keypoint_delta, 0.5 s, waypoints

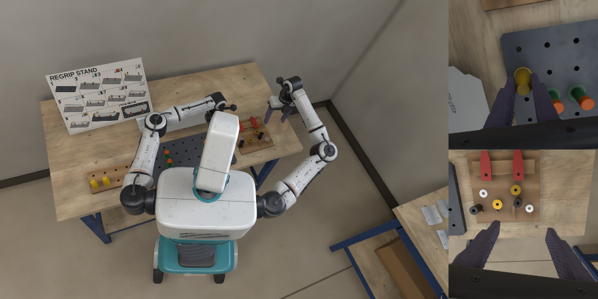R 417 1140 816, 0 100 0, 98 0 19, 77. L 128 1289 817, 0 100 0, 36 0 -93, 25. Base. Camera 1328, 13 87 48, 99 -15 0

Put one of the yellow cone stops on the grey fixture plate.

R500500500 L500500499507500484494500516 B500500500
